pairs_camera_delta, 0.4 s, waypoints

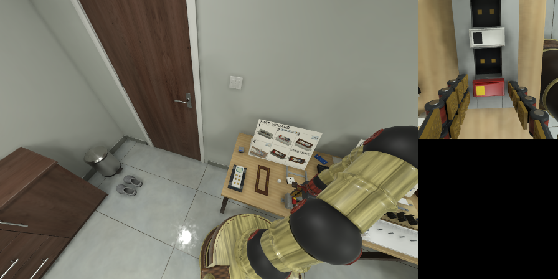R 531 371 856, 0 64 77, -33 73 -60, 56. Base. Camera 1742, 0 -64 -77

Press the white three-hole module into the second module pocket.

position x=+2 y=-23 z=-9 rotation rx=-0.1 ry=+0.0 rz=-0.7 grip=+11 | base forward=+0 left=+0 turn_left=+0.0
